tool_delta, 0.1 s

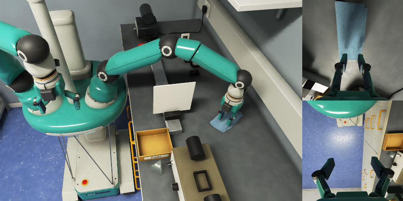R -290 554 465, 0 100 0, 99 0 16, 96. L 331 772 597, 0 100 0, 70 0 -72, 30. Camera 823, 0 74 67, 100 -1 0

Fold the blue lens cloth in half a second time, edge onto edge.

R500500500 L501500500500500496500
